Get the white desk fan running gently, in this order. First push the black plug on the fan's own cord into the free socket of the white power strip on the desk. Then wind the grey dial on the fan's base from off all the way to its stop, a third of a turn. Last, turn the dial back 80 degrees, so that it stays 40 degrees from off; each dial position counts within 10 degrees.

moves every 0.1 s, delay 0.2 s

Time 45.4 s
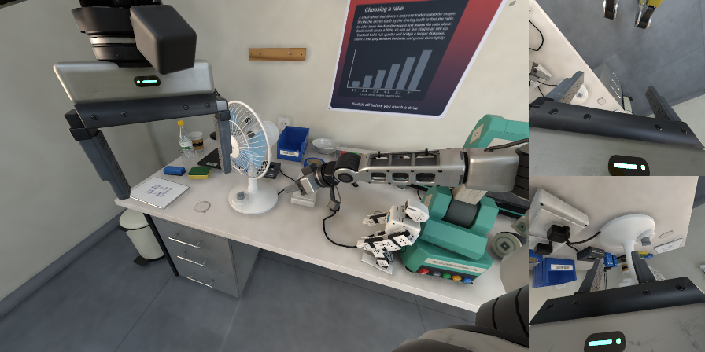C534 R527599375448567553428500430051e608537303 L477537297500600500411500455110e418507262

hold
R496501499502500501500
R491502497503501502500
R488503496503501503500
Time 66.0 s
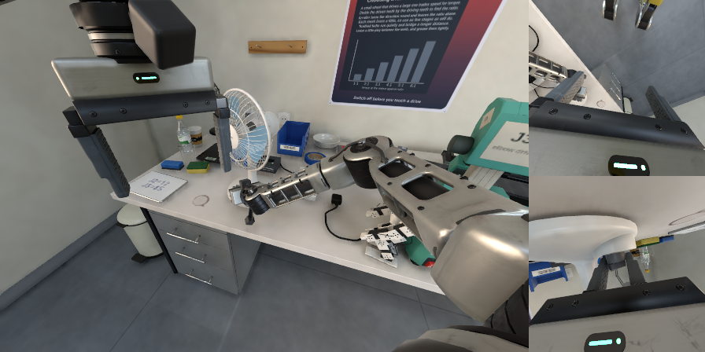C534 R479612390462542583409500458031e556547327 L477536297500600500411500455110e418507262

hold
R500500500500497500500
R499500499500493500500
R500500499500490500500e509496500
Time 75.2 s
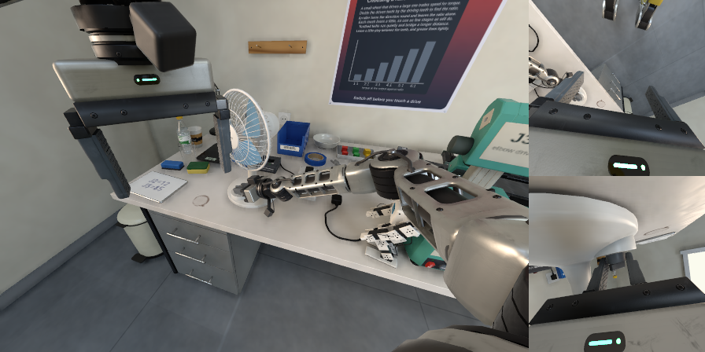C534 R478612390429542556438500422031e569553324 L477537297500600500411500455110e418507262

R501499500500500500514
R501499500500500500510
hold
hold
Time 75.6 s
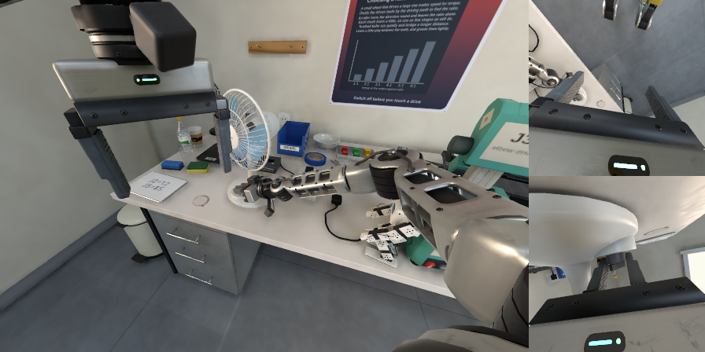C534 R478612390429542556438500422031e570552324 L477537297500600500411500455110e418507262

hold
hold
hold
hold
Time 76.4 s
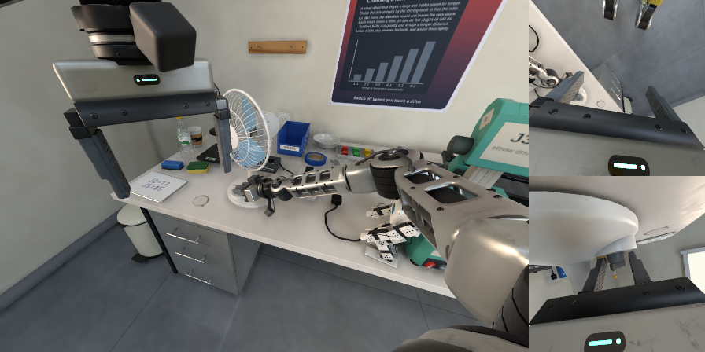C534 R479612390429542556438500422041e570552324 L477537297500600500411500455110e418507262

hold
hold
hold
hold
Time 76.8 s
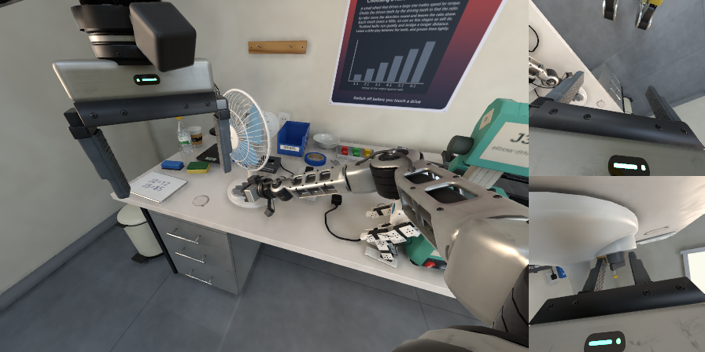C534 R479612390429542556438500422041e570552324 L477537297500600500411500455110e418507262

hold
hold
hold
hold
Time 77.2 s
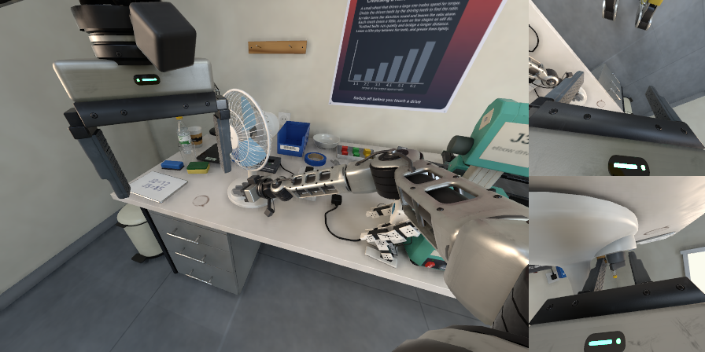C534 R478612390429542556438500422041e570552324 L477537297500600500411500455110e418507262

hold
hold
hold
hold
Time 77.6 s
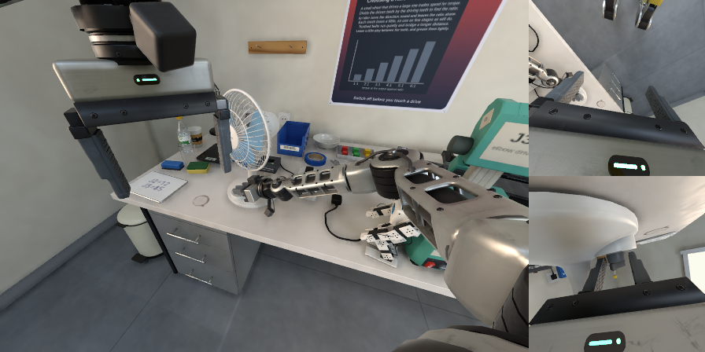C534 R478612390429542556438500422041e570552324 L477537297500600500411500455110e418507262

hold
hold
hold
R501500500
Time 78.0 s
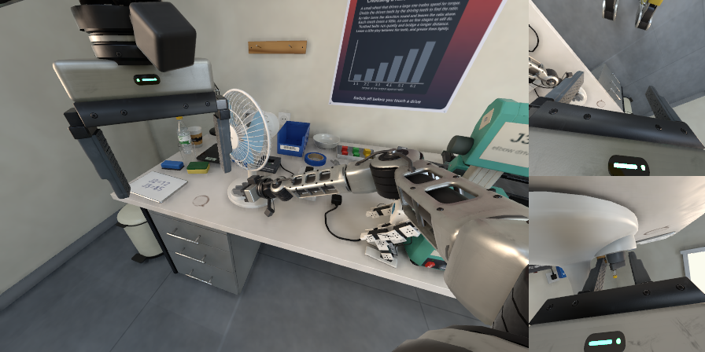C534 R478612390429542556438500422041e570552324 L477537297500600500411500455110e418507262

R505497497
R509495494500501500500
R511493492501502500500
R512493489500503500503e510484500
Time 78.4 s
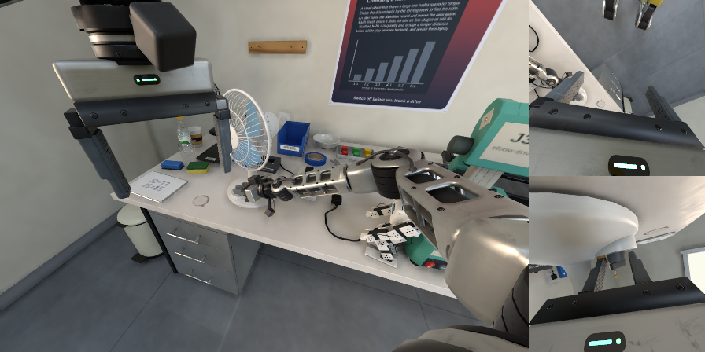C534 R479611389429543556438500422041e571552324 L477537297500600500411500455110e418507262

R510491486500505500500
R510489484500506500508
R511489481500508500500
R512490480500510500511
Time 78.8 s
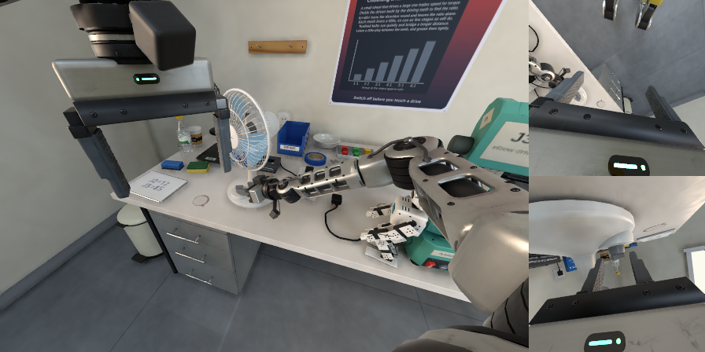C534 R484608384432542560434500425044e575545324 L477537297500600500411500455110e418507262

R511491480500511500500
R511491482500511500512e508498497
R506492481500510500500
R502492479499509500513
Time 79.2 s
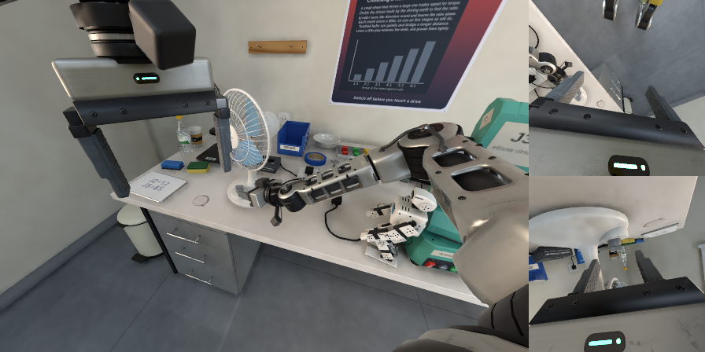C534 R489603376441542569424500435063e579539323 L477537297500600500411500455110e418507262

R497492479499509499500
R494492479499509499512
R490493479499508499500
R489494480499507500510e480497507
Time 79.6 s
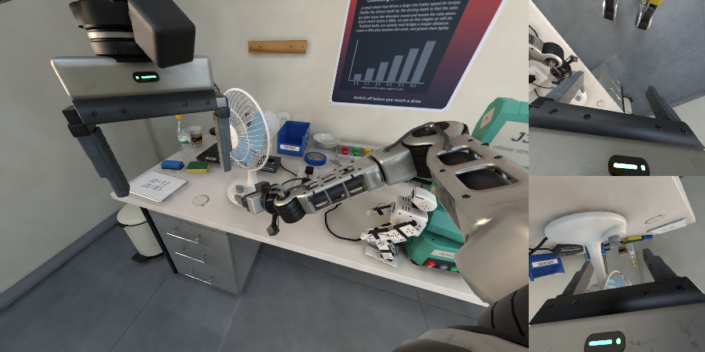C534 R491599367452543576415500447088e579539323 L477536297500600500411500455110e418507262

R490495483499506500500
R491496487499505499500
R495498492
R498499497
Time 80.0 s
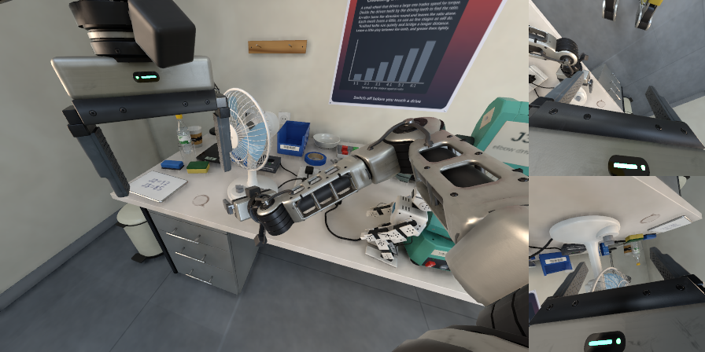C534 R487596359461545581410500456110e571538326 L477536297500600500411500455110e419507262

hold
hold
hold
R497500496500501500500
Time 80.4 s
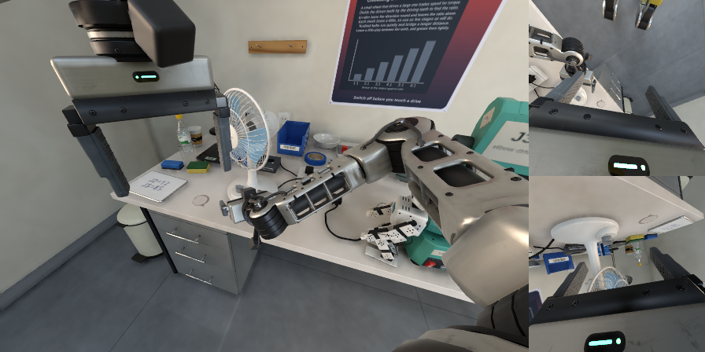C534 R485596356463545581409500459110e568538326 L477536297500600500411500455110e418507262

R493501491500502500500
R491501487500502500500
R491501485500503500500
R490501483500504500500
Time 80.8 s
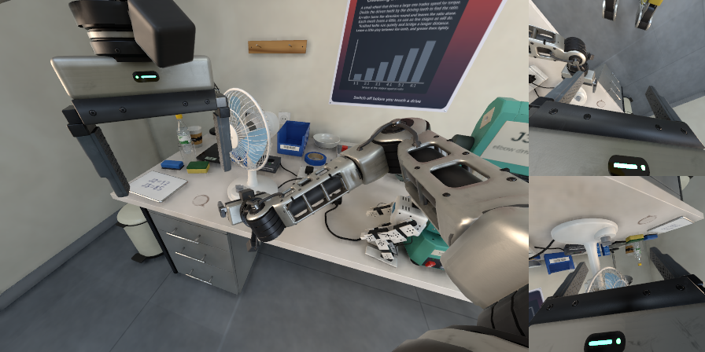C534 R484596355464546582408500460110e566539327 L477536297500600500411500455110e418507262

R489502482500503500500e478505502
R489501483500503500500e477504501
R490501484500503500500e478506500
R492501486500503500500e483506500
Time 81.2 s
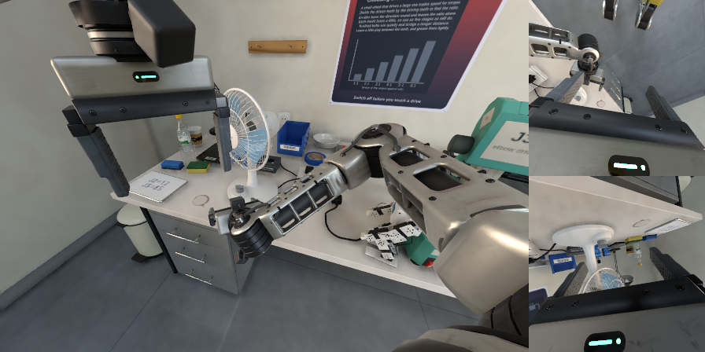C534 R480597348468545583407500464110e557541328 L477536297500600500411500455110e419507262

R494501488500502500500e485505499
R496501493
hold
hold
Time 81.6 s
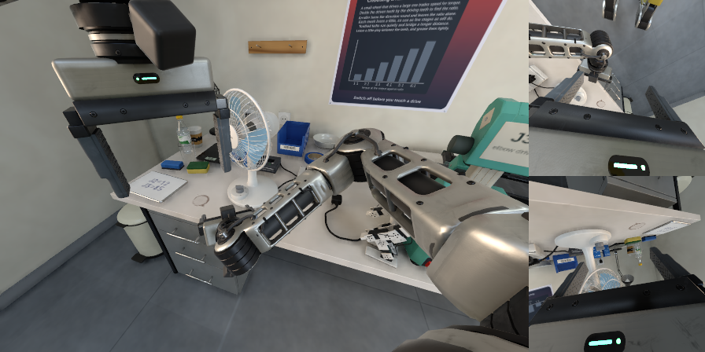C534 R476597341471545584405500468110e549544327 L477537297500600500411500455110e418507262

hold
hold
hold
hold
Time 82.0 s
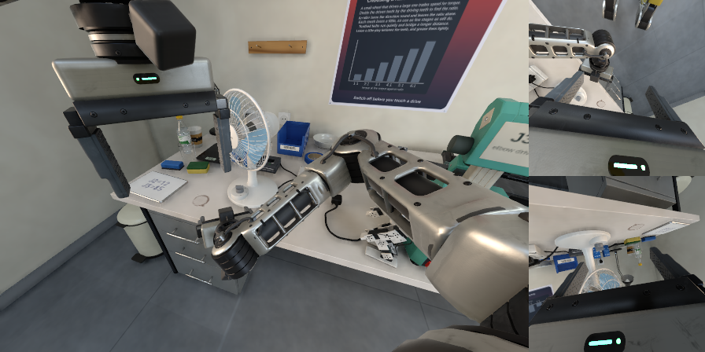C534 R476598341472545584405500468110e549544327 L477537297500600500411500455110e418507262

hold
hold
hold
hold
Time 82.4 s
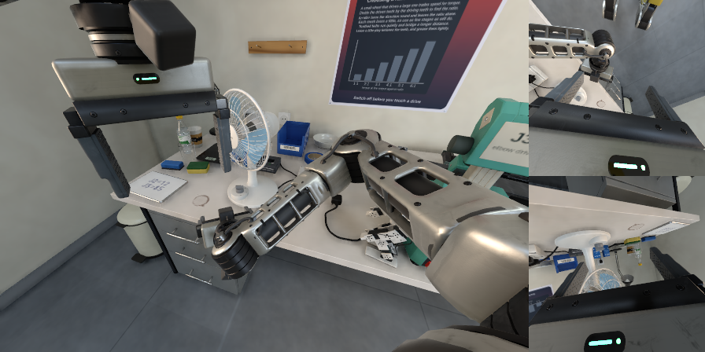C534 R476598341472545584405500468110e549544327 L477537297500600500411500455110e418507262

done
